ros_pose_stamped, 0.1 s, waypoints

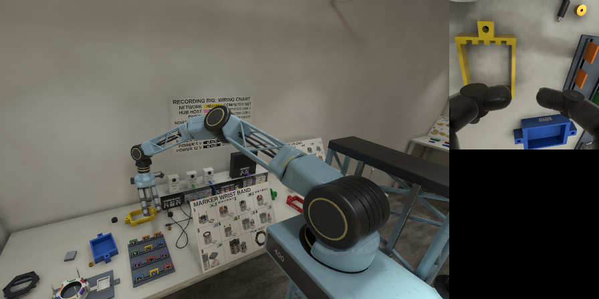R 404 -772 924, 6 15 -99, -9 99 14, 26, tips 0 -26 158, 30 125 157, 0 23 160, -30 125 157. Base. Camera 500 222 1636, -44 -81 -39, -88 46 5
pose: {position: {x: 0.4042, y: -0.7715, z: 0.9243}, orientation: {x: -0.042, y: 0.996, z: 0.072, w: 0.032}}
gripper: {position: 0.0255}
thumb: {thumb_x: 0.0000, thumb_y: -0.0255, thumb_z: 0.1577}
index: {index_x: 0.0303, index_y: 0.1247, index_z: 0.1570}
middle: {middle_x: 0.0000, middle_y: 0.0233, middle_z: 0.1602}
ring: {ring_x: -0.0303, ring_y: 0.1246, ring_z: 0.1570}
base: {forward: 0.0000, left: 0.0000, turn_left: 0.000}

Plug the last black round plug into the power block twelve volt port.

pose: {position: {x: 0.4071, y: -0.7724, z: 0.8709}, orientation: {x: -0.040, y: 0.996, z: 0.067, w: 0.033}}
gripper: {position: 0.0258}
thumb: {thumb_x: 0.0000, thumb_y: -0.0253, thumb_z: 0.1578}
index: {index_x: 0.0303, index_y: 0.1251, index_z: 0.1570}
middle: {middle_x: 0.0000, middle_y: 0.0233, middle_z: 0.1601}
ring: {ring_x: -0.0303, ring_y: 0.1248, ring_z: 0.1568}
base: {forward: 0.0007, left: 0.0000, turn_left: 0.000}
